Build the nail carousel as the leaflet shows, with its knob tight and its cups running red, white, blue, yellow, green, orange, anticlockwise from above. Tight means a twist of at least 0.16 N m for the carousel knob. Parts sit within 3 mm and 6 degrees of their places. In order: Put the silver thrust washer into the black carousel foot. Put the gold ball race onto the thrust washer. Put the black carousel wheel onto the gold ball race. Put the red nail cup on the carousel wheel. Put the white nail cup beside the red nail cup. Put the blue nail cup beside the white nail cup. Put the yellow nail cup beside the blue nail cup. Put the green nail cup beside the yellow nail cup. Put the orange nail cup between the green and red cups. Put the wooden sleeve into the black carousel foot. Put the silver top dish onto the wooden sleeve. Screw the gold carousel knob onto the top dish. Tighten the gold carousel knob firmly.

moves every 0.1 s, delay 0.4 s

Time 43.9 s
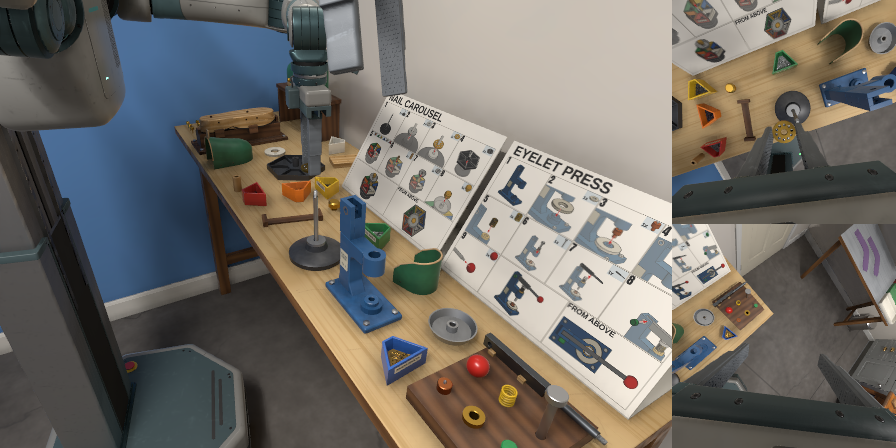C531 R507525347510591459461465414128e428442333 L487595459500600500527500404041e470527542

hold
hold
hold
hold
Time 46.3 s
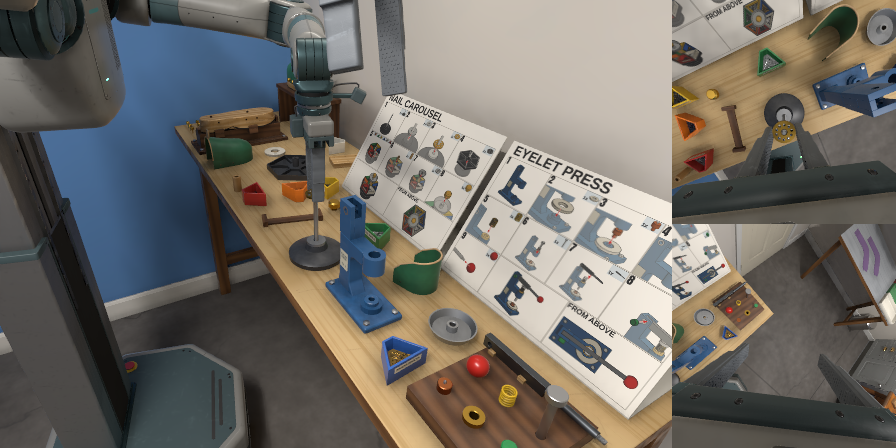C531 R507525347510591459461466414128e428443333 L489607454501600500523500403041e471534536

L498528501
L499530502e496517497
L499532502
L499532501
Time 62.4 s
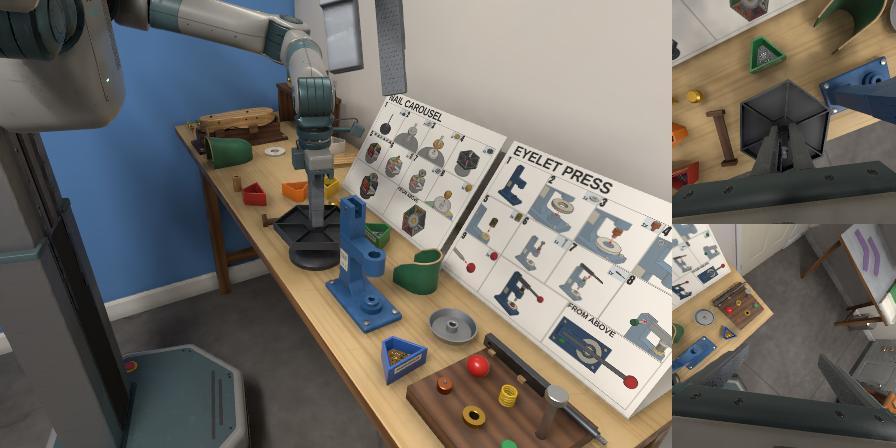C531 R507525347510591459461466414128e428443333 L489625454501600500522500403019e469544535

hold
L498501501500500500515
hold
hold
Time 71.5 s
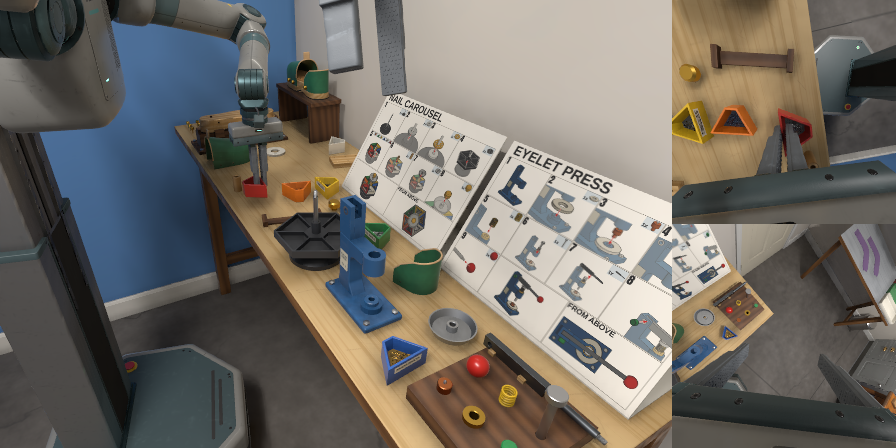C531 R507525347510591459461465414128e428443333 L450633519500600500409500459008e433543599

L509463488500488500500
L517472480500483500500
L522483475500480500500e525494478
L525492470500478500500
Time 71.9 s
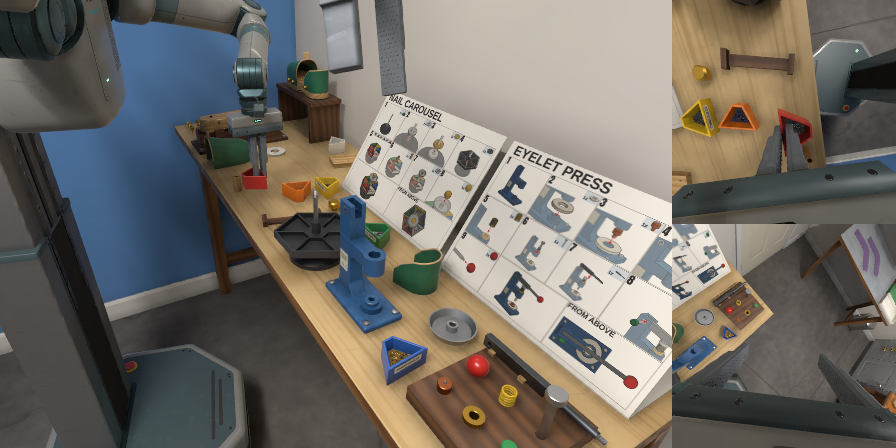C531 R507525347510591459461465414128e428443333 L450626519500600500410500456008e434540599

L527496468499477500500
L527498466499477500500
L529497466499477499500
L528497467500477499500
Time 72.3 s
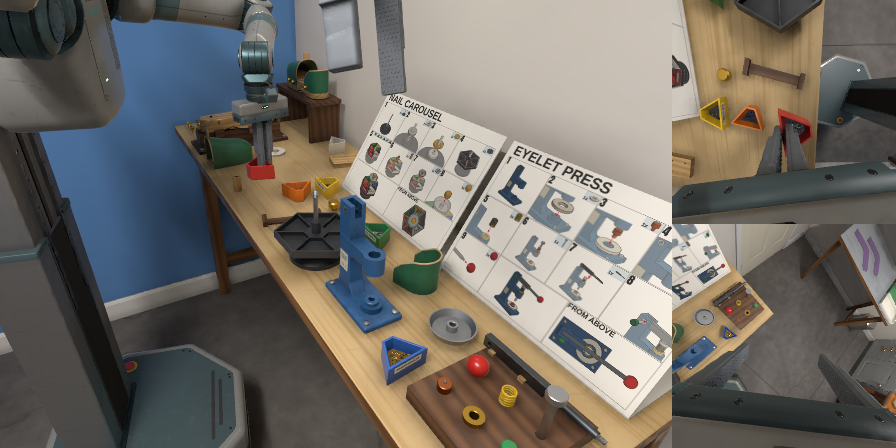C531 R507525347510591459461465414128e428443333 L456617512500600500421500439008e440535595

L528497467500477499500
L528498468500477499500e522504467
L528497468499477499500
L528497468499478499500
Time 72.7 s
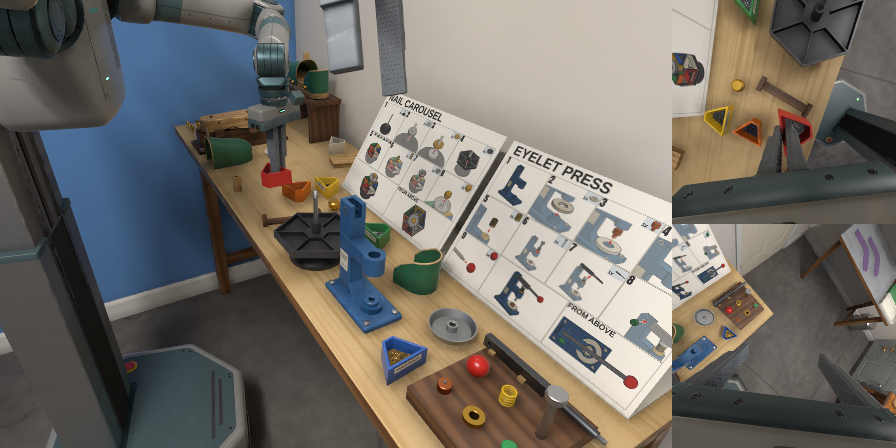C531 R507525347510591459461465414128e428443332 L467616499500600500443500418008e451538581

L527497468499478500500
L527497469500478500500
L525498471500479499500
L520499475500482499500
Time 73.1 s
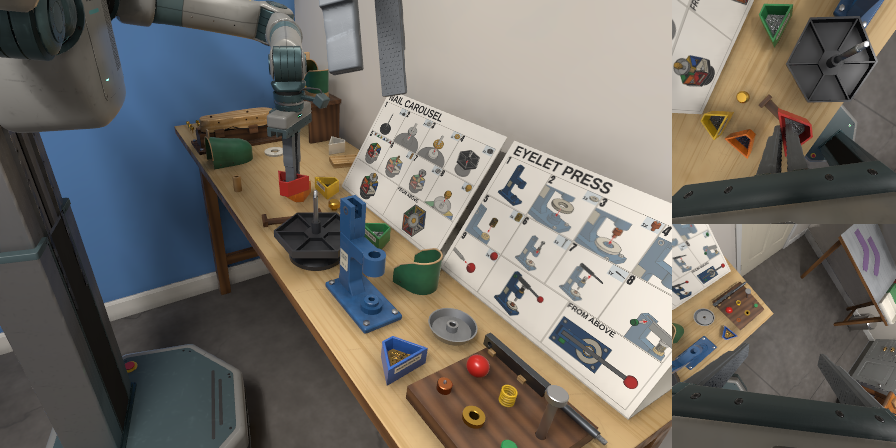C531 R507525347510591459461465414128e428443332 L475616489500600500465500406008e457539573

L515501480499486499500
L510504486499491499500
L506508490
L503511493
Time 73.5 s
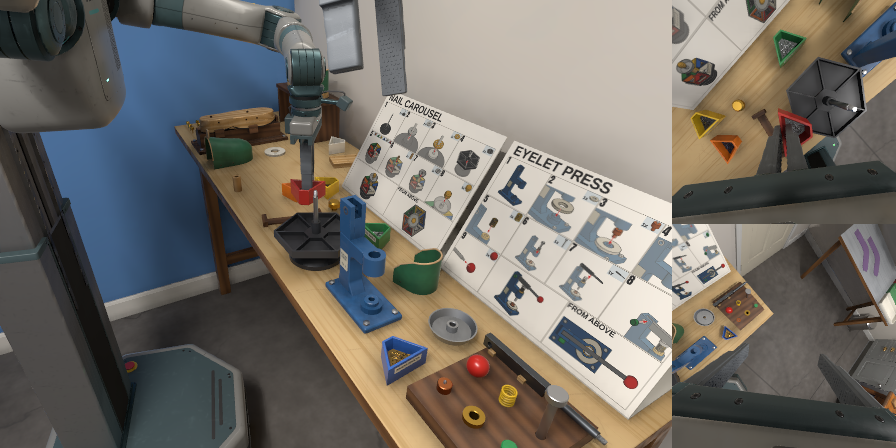C531 R507525347510591459461465414128e428443333 L485616478500600500489500401008e462541561

L501513494
L501513496500500500500
L500511497
L500507498
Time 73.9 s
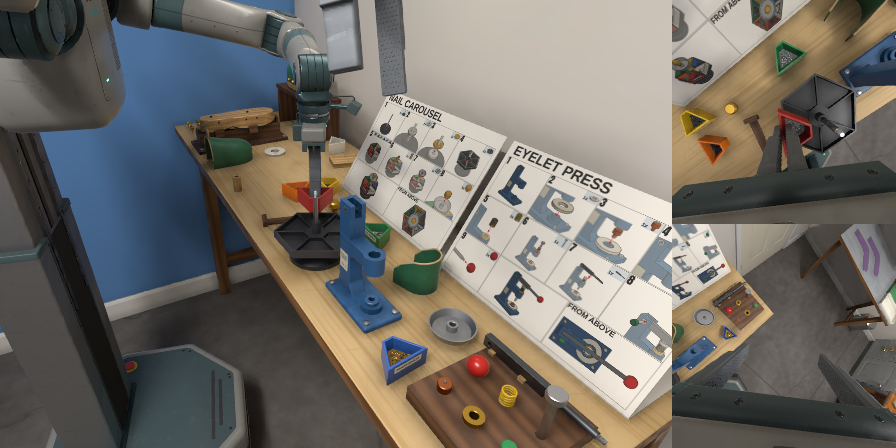C531 R507525347510591459461465414128e428443333 L488618473501600500500500400008e464543555

hold
hold
hold
L498500501
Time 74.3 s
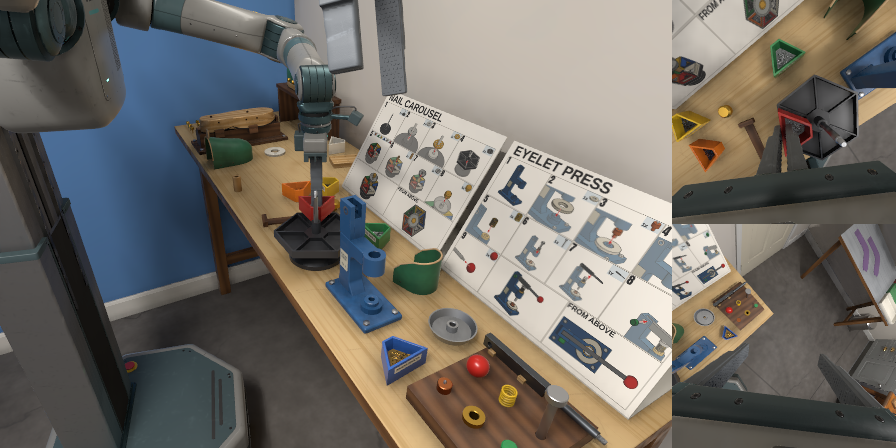C531 R507525347510591459461466414128e428443333 L489623471500600500500500400008e464546552

L498502500
L498504500e501500498
L498505500
L499505501
L499506501
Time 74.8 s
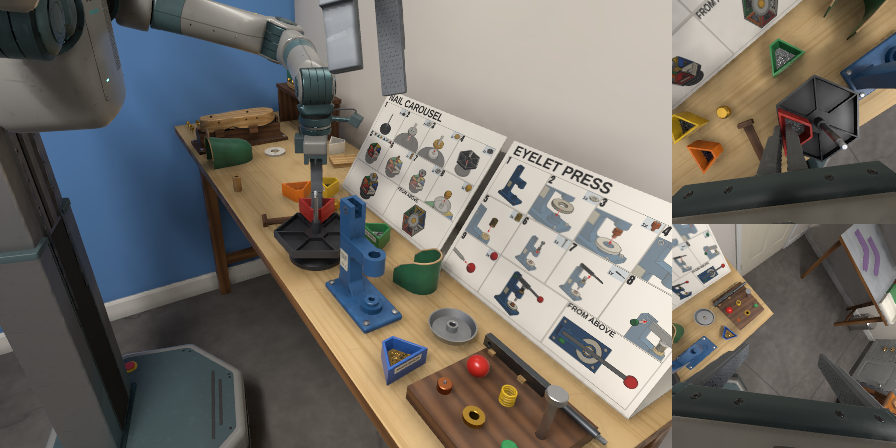C531 R507525347510591459461466414128e428443333 L489623471501600500500500400008e464547552

L499506501
L498505501
hold
hold
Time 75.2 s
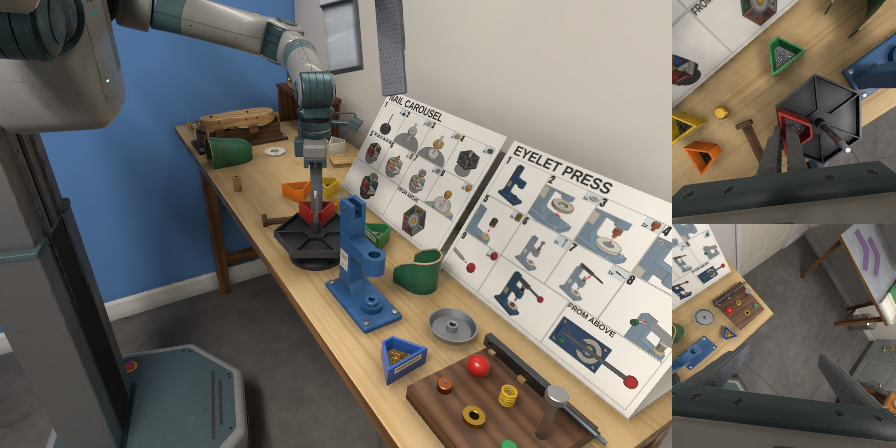C531 R507525347510591459461466414128e428443333 L489625471501600500500500400008e464547552

hold
L499501501501500500515
L499500501501500500513
hold
